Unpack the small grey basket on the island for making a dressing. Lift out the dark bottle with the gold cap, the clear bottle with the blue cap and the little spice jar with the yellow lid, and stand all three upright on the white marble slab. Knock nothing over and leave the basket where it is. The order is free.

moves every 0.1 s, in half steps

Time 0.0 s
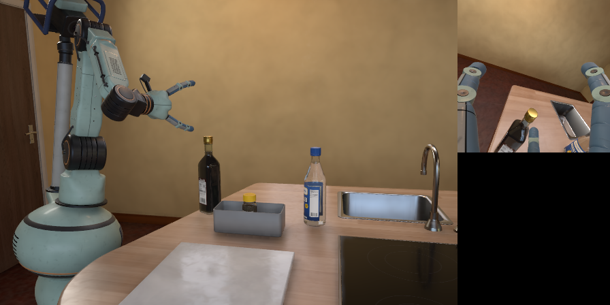C509 R456513561553507584584504447142t500418647i571541647m429541647e387457567

Rt500501500i499500500m501500500
R501502498499500502500t500503501i496498502m504498502
R502504497497502508500t500507502i491495503m509495503
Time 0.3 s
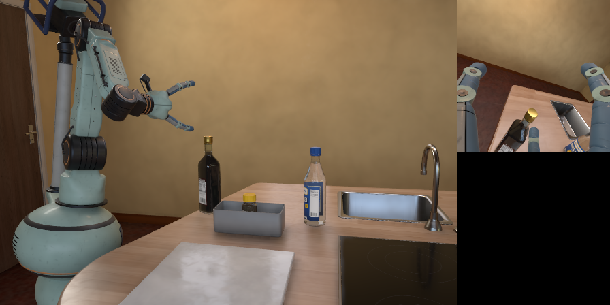C509 R456513560553507584584504446142t500419647i570540647m430540647e387457567

R506506495492506514500t500511500i491495500m509495500
R507510493489508522500i493496498m507496498
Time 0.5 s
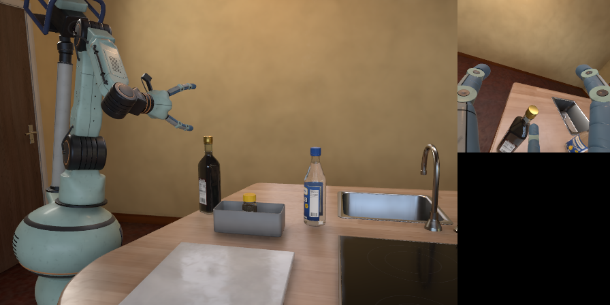C509 R457514560554512583583507445130t500426648i563536649m437536649e386457569

R507510493487510528500t500507499i495497498m505497498
R507510493485512531500t500506499i493496499m507496499
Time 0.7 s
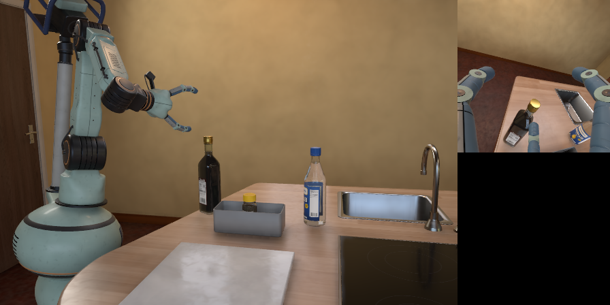C509 R458515559555519581581511443122t500430647i560535647m440535647e384457571

R508508496485514531500t500506499i491495499m509495499
R508508496485514531500t500507500i491494500m509494500
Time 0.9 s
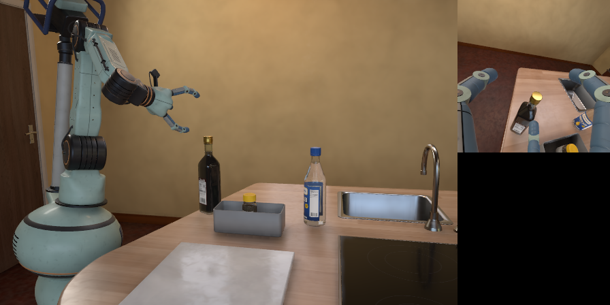C509 R459517558556532576575519437110t500435647i554531647m446531647e381457575

R506508495485516531500t500507500i490494500m510494500
R506508495486516530500t500507500i489494500m511494500
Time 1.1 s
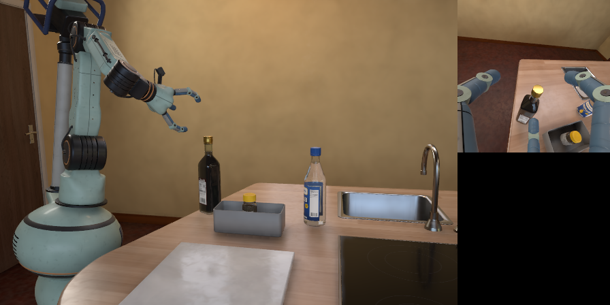C509 R459518557556543571569524432099t500440647i548528647m452528647e379457578

R506508495486516530500t500507500i496498500m504498500
R508508496486518530500t500508500i496498500m504498500
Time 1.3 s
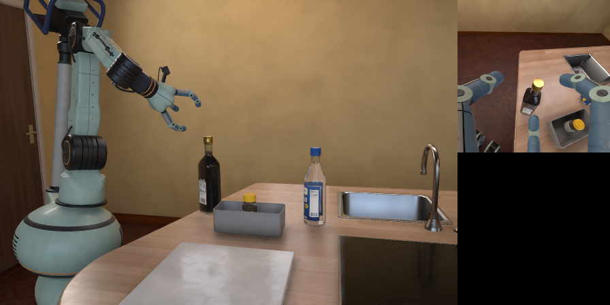C509 R460519557554553566562528427087t500444647i543525647m457525647e377457580

R508508496486518530500t500508500i497498500m503498500
R506510495486520530500t500499500i495497500m505497500
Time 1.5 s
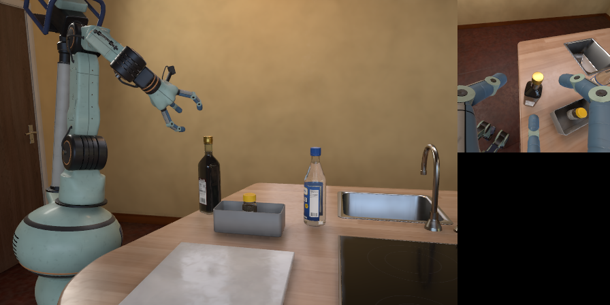C509 R461520556552562559554530421082t500449647i542524647m458524647e374457582

R507510493487520528500t500511498i481489496m519489496
R510510493489518526500t500506499i494497499m506497499
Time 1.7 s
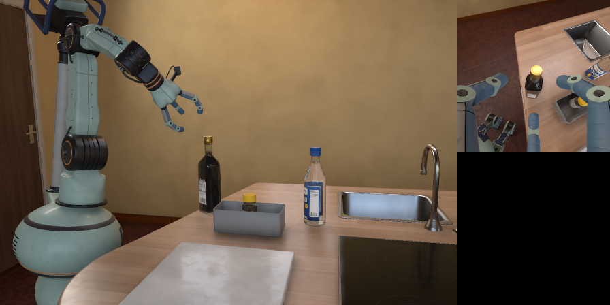C509 R462522555549570552544532416072t500451646i536521646m464521646e372457583

R509508494490514520500t500517498i487493497m513493497
R508508496493510513500t500497501i510506502m490506502
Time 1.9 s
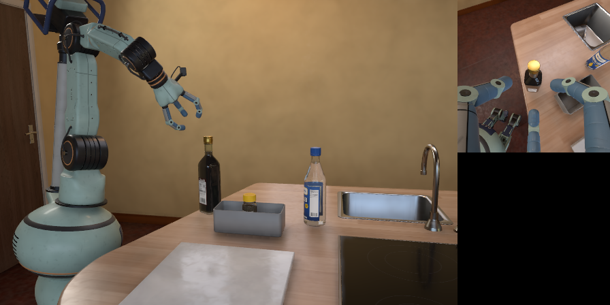C509 R463523554545576547537532413058t500459646i530518645m470518645e372457582

R504504498495506507500
R501502498t500492501
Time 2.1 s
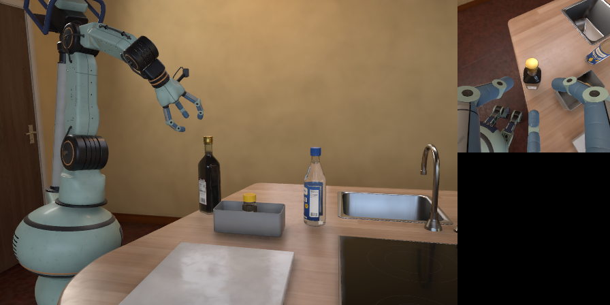C509 R463523554544578545534531411068t500456646i536521646m464521646e371457582

hold
hold
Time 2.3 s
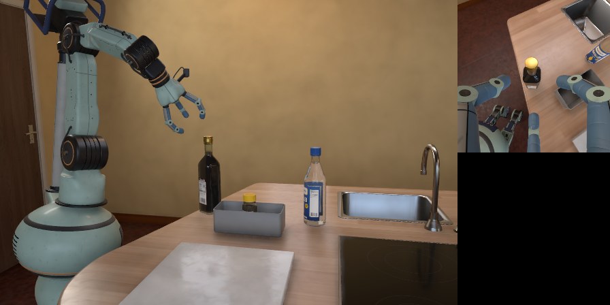C509 R463524554544578544534531411076t500454647i540523647m460523647e371457582

R502502501
R506508509
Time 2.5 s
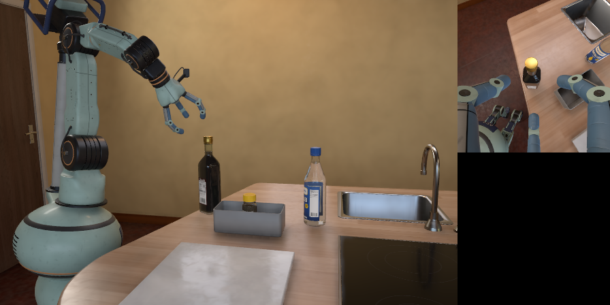C509 R463524554544578544534531411076t500454647i540523647m460523647e371457582

R515518520t500505500i496497500m504497500
R529536535
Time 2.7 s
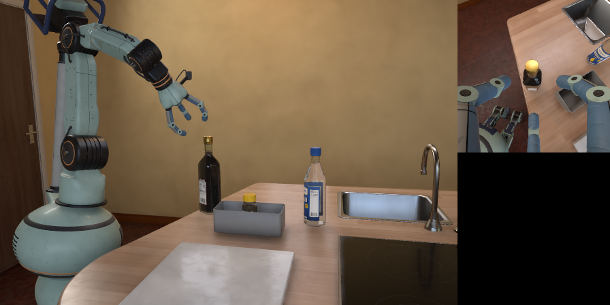C509 R465527557544578544534531411072t500456647i538522647m462522647e371457581

R541550546501500498500t500510500i491495500m509495500
R542558547t500503499i495497499m505497499
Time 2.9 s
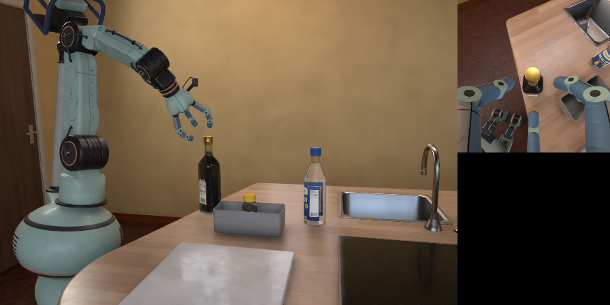C509 R470533562544578545534531411062t500461647i534520647m466520647e372457579

R537558541t500510498i487493497m513493497
R526544529t500503500i496498499m504498499
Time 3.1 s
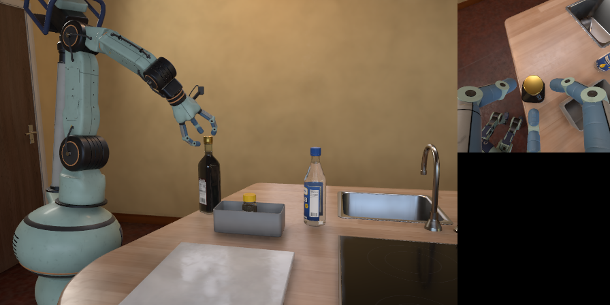C509 R474539566544578545534531411050t500465645i528516645m472516645e374456576

R517528517t500510498i489493497m511493497
R507514507t500499501i503502501m497502501
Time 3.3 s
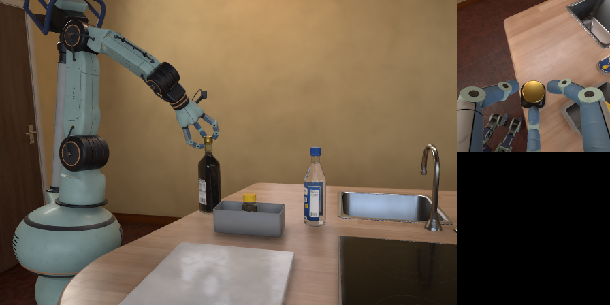C509 R475541568544578545534531411042t500469645i524514644m476514644e376456575

Ri504502502m496502502
R500500500
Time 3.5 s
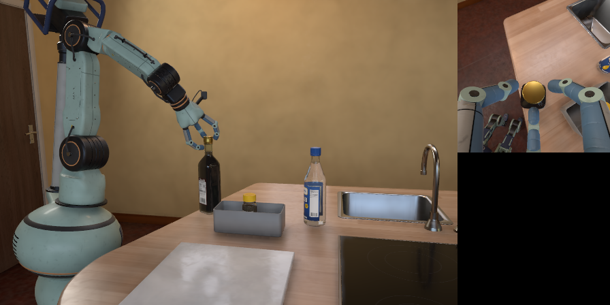C509 R475541568545578544534531411050t500466646i528516646m471516646e376456575

hold
Rt500504500i496498500m504498500
hold
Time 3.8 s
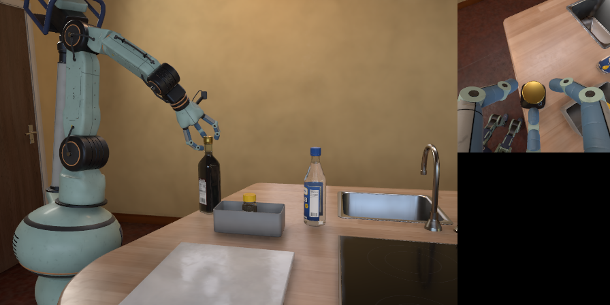C509 R475541568545578544534531411051t500466646i529517647m471517647e376456575

Rt500505500i495497500m505497500
Rt500504500i496497500m504497500
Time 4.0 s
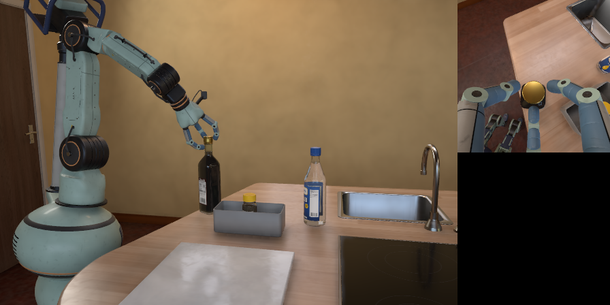C509 R475541568545578544534531411043t500470646i526515647m474515647e376456575

Rt500504500i496497500m504497500
Rt500504500i495497500m505497500
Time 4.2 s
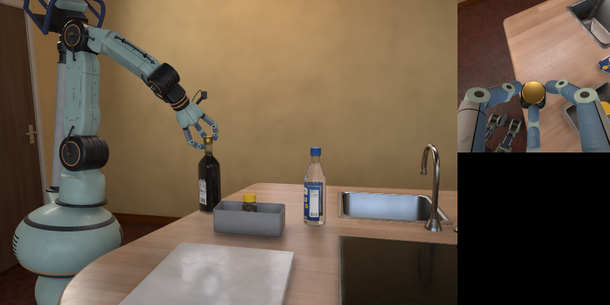C509 R475541568545578544534531411038t500472646i523513647m477513647e376456575

Rt500504500i495498500m505498500
Rt500502500i499500500m505498500
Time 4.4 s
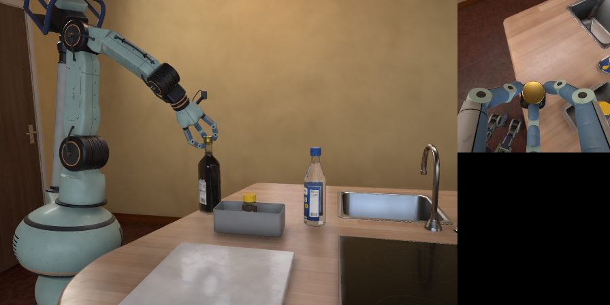C509 R475541568545578544534531411033t500474647i522512647m480512647e376456575

Rt500499500m505497500
Rm505497500
Rt500505498i492495497m505497497
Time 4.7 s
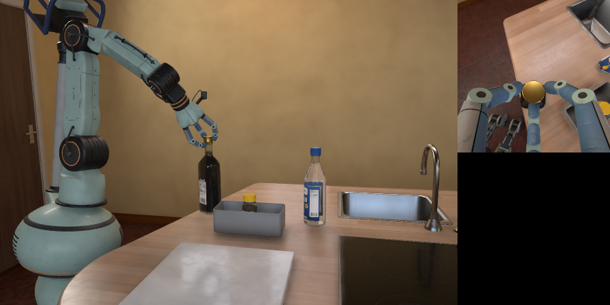C509 R475541568545578544534531411033t500473647i522513647m483510647e376456575

Rt500513495i483490492m514492492
Rt500520492i476486487m522487486
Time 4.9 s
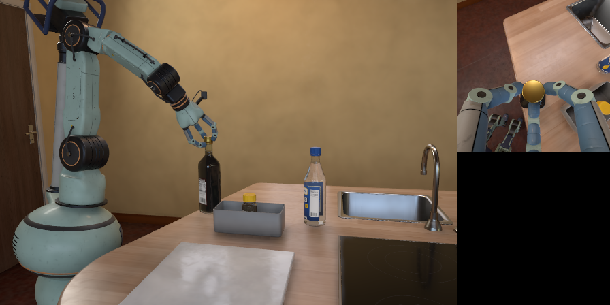C509 R475541568545578544534531411029t500475646i520512647m484510646e376456575

Rt500520491i476485485m523487485
hold
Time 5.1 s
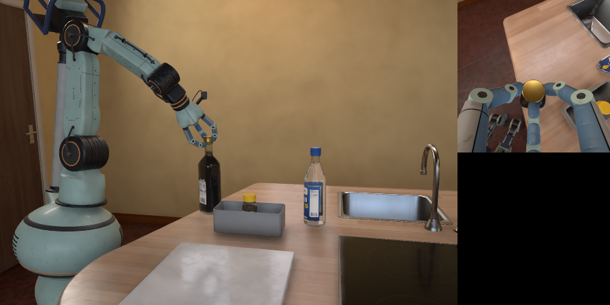C509 R475541568544578544534531411027t500476646i519512646m484509646e376456575

Ri477485486m522487486
hold
R500498500m521488487
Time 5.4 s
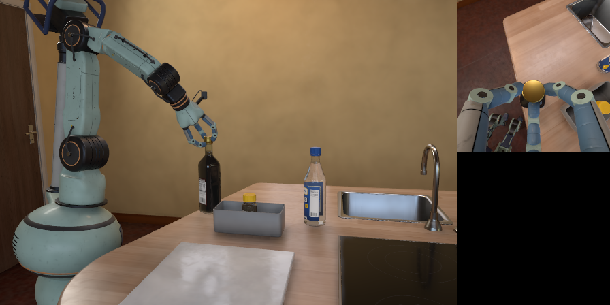C509 R475541568544578544534531411027t500476646i519512646m484509646e376456575

R501492498499502502500
R501482496497504505500
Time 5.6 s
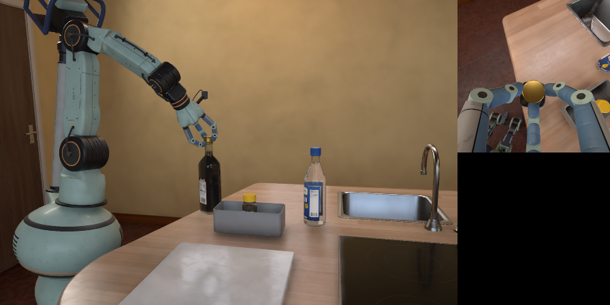C509 R475541567544579543532530410027t500476646i518513646m484509646e376456575

R500460483492506511500
R500440466488510513500i478483486
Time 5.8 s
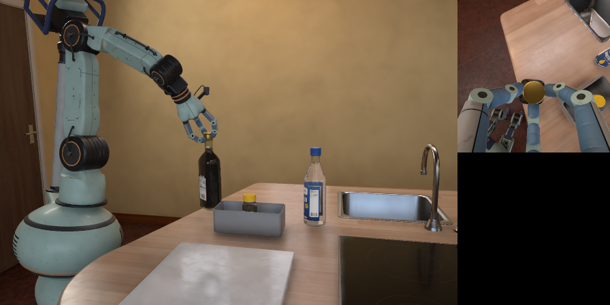C509 R475536565541583539529529409027t500476646i518514646m484509646e375456575

R499422443490514510500
R502418425497518505500
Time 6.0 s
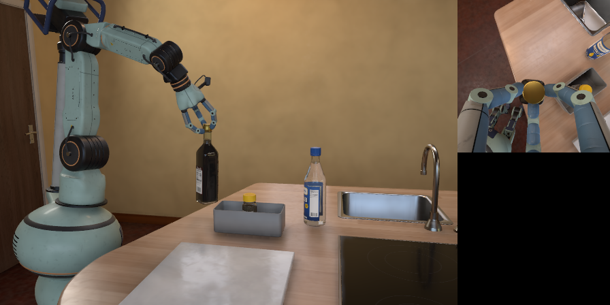C509 R475527558540585534523527406027t500476646i518514646m484509646e375456576

R506426413500524500500i479482486m522489487
R506438409500526500500
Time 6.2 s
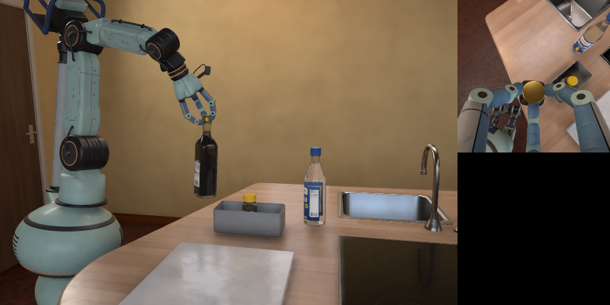C509 R476520548543585530514527405027t500476646i518513646m484509646e376456576

R508444403500528500500
R509452401500530500500
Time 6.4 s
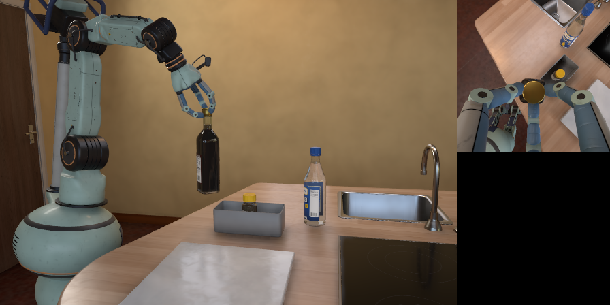C509 R478515538546585526504527404027t500476646i518513646m484509646e379456575

R513458396500532500500i479481485
R513464396498532499500
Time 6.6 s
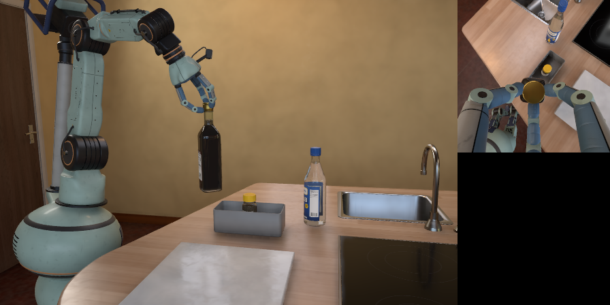C509 R479511527549585520492527404026t500476646i518513646m485509645e383457572

R514470397498532499500
R514474394498534499500
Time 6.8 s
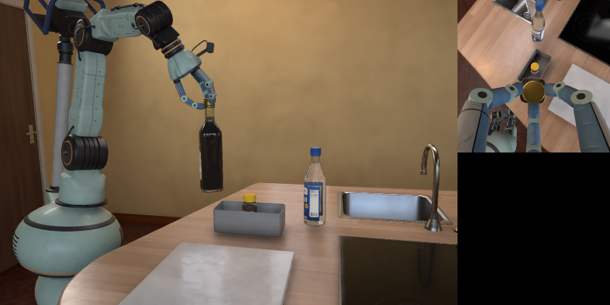C509 R481508515550585514481527406026t500476646i518513646m485509645e387457569

R516482391498536499500m521490488
R518486392500536497500
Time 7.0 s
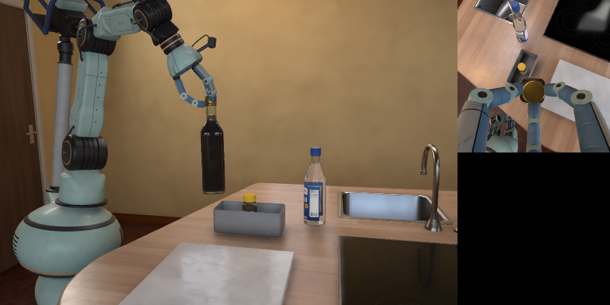C509 R483507503552585507469527409026t500476646i518513646m485509645e391457564

R520492394500536497500
R520498394498536499500i479480485m520490488
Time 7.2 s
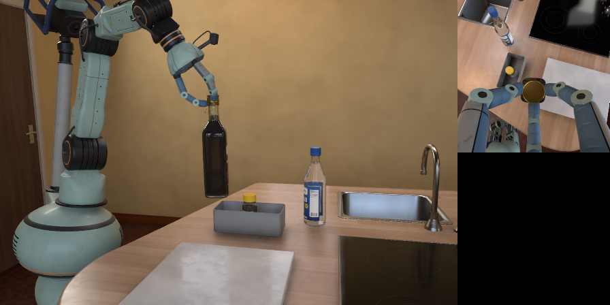C509 R485506492553585501457527414026t500476646i519513646m485509645e395458558

R521504392498536499500
R521510392498534499500
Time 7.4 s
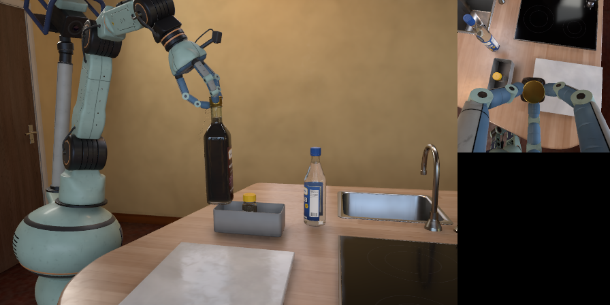C509 R488507480552585494446527420026t500476646i519513646m486509645e399460552

R521516392498534499500
R522522397498532499500
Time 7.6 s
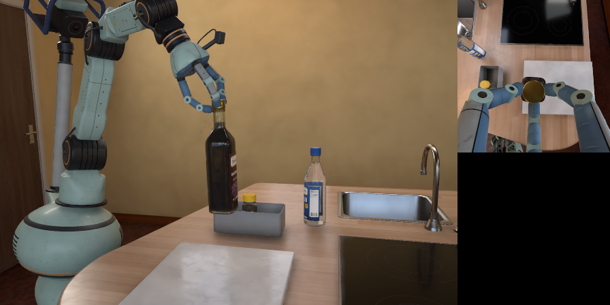C509 R490509468550586488437527427026t500476646i519513646m486509645e403463545

R523532399498530499500
R524538401497528498500
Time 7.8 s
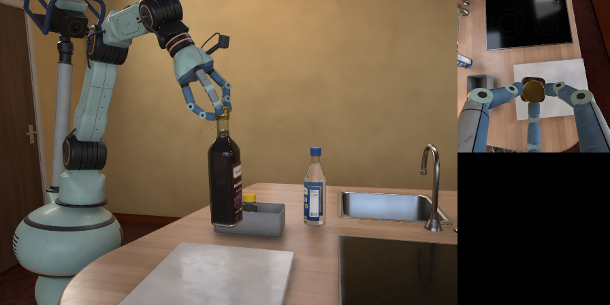C509 R492514457548586482429527435026t500476646i519513646m486509645e408467538

R522548407498526496500
R522556415498524496500
